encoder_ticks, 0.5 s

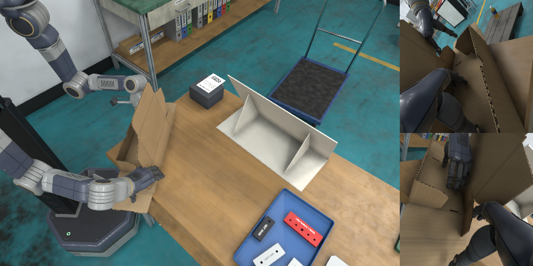R joints 10 14 9 91 39 -94 -71, 459 -191 890, 6 8 -99, 51 85 10, 96, tips 15 -12 123, 16 106 123, 3 106 126, -13 106 121, -28 104 102. L joints 3 13 -19 90 37 -77 -70, 444 17 867, 19 -2 -98, -13 99 -4, 96, tips 16 11 122, 20 -96 126, 4 -106 125, -13 -107 122, -26 -103 103. Torso joints 660. Base. Camera 667 -589 1708, -2 61 -79, 100 3 0
2163,2212,2150,3088,2495,982,1236,96,15,-12,123,16,106,123,3,106,126,-13,106,121,-28,104,102,2086,2196,1829,3074,2465,1167,1255,96,16,11,122,20,-96,126,4,-106,125,-13,-107,122,-26,-103,103,660,0,0,2048

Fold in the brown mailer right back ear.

2137,2201,2130,3097,2490,992,1252,96,15,-12,123,31,109,123,4,106,126,-13,107,122,-29,104,102,2080,2202,1825,3054,2449,1177,1269,94,18,8,123,19,-97,126,4,-106,125,-13,-107,122,-31,-106,101,659,0,0,2048
